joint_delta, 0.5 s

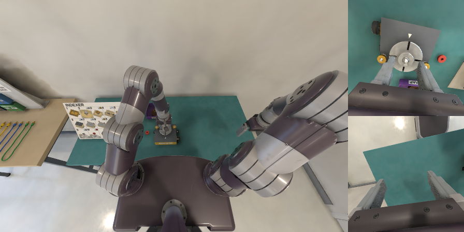R joints 45 -1 24 118 0 39 -45, 266 -393 305, 0 0 -100, 0 100 0, 94. L joints -21 44 5 116 -1 14 24, 395 62 139, 1 0 -100, -3 100 0, 52. Torso joints 862. Base. Head 0 57. Camera 12 -2 865, 54 0 -84, 0 -100 0

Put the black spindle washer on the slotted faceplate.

R500500500500500500500500 L634435533590496444369492 B500500500
